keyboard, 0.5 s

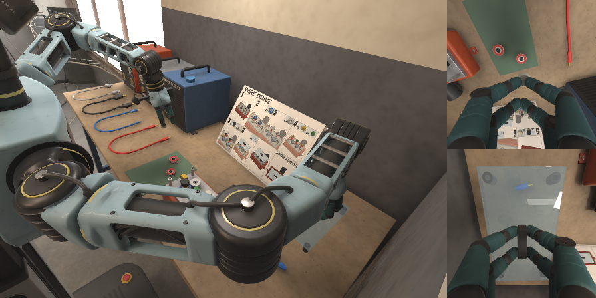R 261 460 390, 0 100 0, -65 0 76, 7, tips 19 -11 130, 19 13 131, -19 13 131, -19 -11 130. L -188 438 769, 17 98 8, -39 0 92, 3, tips 18 12 129, 19 -7 129, -19 -7 131, -19 4 130. Base. Camera 1456, 3 58 81, 100 -6 0

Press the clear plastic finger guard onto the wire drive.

R> a1 r1 s1 x7 index 0 0 -1 ring 0 0 1 L> a2 r1 s1 x3
